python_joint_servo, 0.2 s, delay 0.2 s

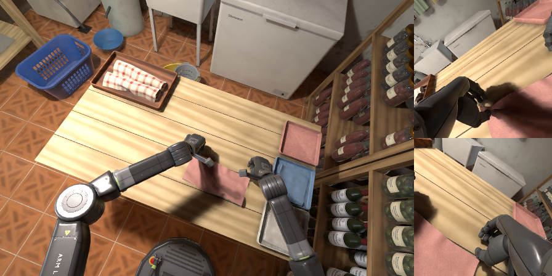R joints 71 21 -70 63 50 -60 44, 657 -99 32, -4 14 -99, 100 3 -4, 22, tips 15 28 124, 21 65 125, 4 66 125, -12 66 122, -27 68 109. L joints 79 27 -88 67 62 -52 47, 650 137 31, -4 -11 -99, -100 6 4, 22, tips 15 -28 124, 21 -65 125, 4 -65 125, -13 -66 122, -28 -68 110. Torso joints 330. Base. Camera 377 81 858, 39 5 -92, 35 -93 9
right.servo_j([1.231, 0.359, -1.230, 1.105, 0.876, -1.046, 0.774])
right.gripper.move(0.022)
right.move_thumb(0.015, 0.028, 0.124)
right.move_index(0.021, 0.065, 0.125)
right.move_middle(0.004, 0.066, 0.125)
right.move_ring(-0.012, 0.066, 0.122)
right.move_little(-0.027, 0.068, 0.109)
left.servo_j([1.382, 0.479, -1.536, 1.169, 1.079, -0.909, 0.819])
left.gripper.move(0.022)
left.move_thumb(0.015, -0.028, 0.124)
left.move_index(0.021, -0.065, 0.125)
left.move_middle(0.004, -0.065, 0.125)
left.move_ring(-0.013, -0.066, 0.122)
left.move_little(-0.028, -0.068, 0.110)
torso.move(0.330)
base.move(0.000, 0.000, 0.000)

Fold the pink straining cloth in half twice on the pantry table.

right.servo_j([1.273, 0.399, -1.255, 1.191, 0.850, -1.049, 0.835])
right.move_index(0.021, 0.065, 0.126)
left.servo_j([1.417, 0.514, -1.523, 1.251, 1.024, -0.924, 0.872])
left.move_index(0.021, -0.066, 0.125)
left.move_ring(-0.013, -0.065, 0.122)
